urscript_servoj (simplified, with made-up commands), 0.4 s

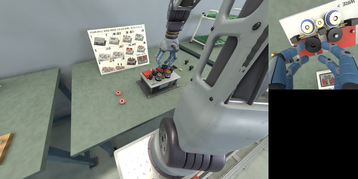R joints 29 8 117 0 55 -104, 690 -210 138, 0 0 -100, 26 97 0, 35, tips 18 -25 147, 18 26 147, -18 19 146, -18 -19 145. Torso joints 292. Base. Head -24 48. Camera 316 158 443, 61 -27 -74, -41 -91 0
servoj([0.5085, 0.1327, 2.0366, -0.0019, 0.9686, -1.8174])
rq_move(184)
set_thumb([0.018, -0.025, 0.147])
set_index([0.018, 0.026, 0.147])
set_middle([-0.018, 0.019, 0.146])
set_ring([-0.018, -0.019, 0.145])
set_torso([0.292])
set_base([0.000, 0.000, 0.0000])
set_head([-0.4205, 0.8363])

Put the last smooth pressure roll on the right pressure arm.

servoj([0.5117, 0.1350, 2.0393, -0.0006, 0.9653, -1.8201])
rq_move(213)
set_thumb([0.018, -0.022, 0.146])
set_index([0.018, 0.022, 0.146])
set_middle([-0.018, 0.022, 0.147])
set_ring([-0.018, -0.022, 0.146])
set_base([0.000, 0.000, 0.0001])
set_head([-0.4229, 0.8363])
